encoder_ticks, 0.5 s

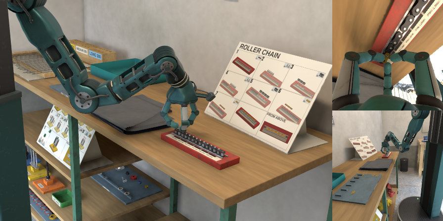R joints 67 25 101 27 -94 144, 302 -402 46, 0 0 -100, -93 37 0, 15, tips 0 -16 137, 13 8 136, -13 8 136. Torso joints 655. Base. Camera -835 -966 551, 83 45 -33, 49 -87 3
2813,2327,3198,2357,973,3690,15,0,-16,137,13,8,136,-13,8,136,655,0,0,2048

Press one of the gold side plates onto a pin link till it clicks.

2811,2318,3189,2346,996,3697,0,0,-14,135,13,6,136,-12,6,135,655,0,0,2048
